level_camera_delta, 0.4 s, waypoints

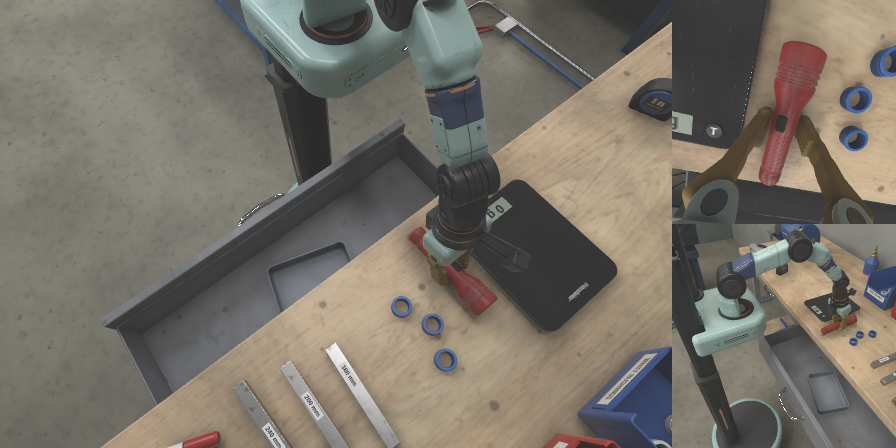R 162 603 176, 13 98 -16, -79 0 -61, 29. Camera 783, -3 92 39, 100 3 0

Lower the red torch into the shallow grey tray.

R499493500500500500472
